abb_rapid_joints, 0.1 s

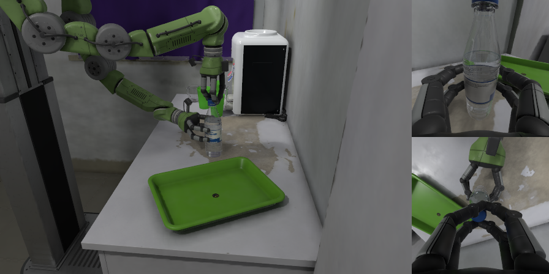R joints -24 27 40 38 131 132 87, 584 25 215, 0 0 -100, 36 93 0, 0, tips 22 5 141, 18 9 146, -18 0 143, -18 -6 145. L joints -8 -12 25 51 139 -37 -37, 582 25 95, 85 -53 -8, -53 -85 0, 52, tips 18 35 146, 18 -33 146, -18 -34 146, -18 34 146. Torso joints 772. Camera 670 -964 551, -10 89 -43, 99 11 -1
T_ROB_R: MoveAbsJ [-24.0,26.6,40.1,38.1,131.3,132.2,86.5], vmax, fine, tool0;
T_ROB_R: g_MoveTo 0.0;
T_ROB_R: Set_thumb [21.8,4.5,140.8];
T_ROB_R: Set_index [18.4,9.0,146.3];
T_ROB_R: Set_middle [-18.4,0.1,143.3];
T_ROB_R: Set_ring [-18.4,-6.1,145.2];
T_ROB_L: MoveAbsJ [-8.0,-12.3,24.6,50.9,139.3,-37.0,-37.3], vmax, fine, tool0;
T_ROB_L: g_MoveTo 52.5;
T_ROB_L: Set_thumb [18.4,35.3,146.1];
T_ROB_L: Set_index [18.4,-33.2,145.7];
T_ROB_L: Set_middle [-18.4,-34.0,145.9];
T_ROB_L: Set_ring [-18.4,34.4,146.2];
Set_torso [772.3];

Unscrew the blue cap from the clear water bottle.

T_ROB_R: MoveAbsJ [-23.9,26.3,41.4,37.0,131.5,132.0,78.2], vmax, fine, tool0;
T_ROB_R: Set_thumb [18.0,15.3,133.8];
T_ROB_R: Set_index [18.4,-24.0,125.2];
T_ROB_R: Set_middle [-18.4,-22.6,127.4];
T_ROB_R: Set_ring [-18.4,24.0,126.1];
T_ROB_L: MoveAbsJ [-7.9,-12.3,24.8,50.7,138.9,-37.0,-36.7], vmax, fine, tool0;
T_ROB_L: g_MoveTo 37.9;
T_ROB_L: Set_thumb [18.4,13.5,140.2];
T_ROB_L: Set_index [18.4,-2.5,136.9];
T_ROB_L: Set_middle [-18.4,-3.2,136.8];
T_ROB_L: Set_ring [-18.4,2.2,136.1];
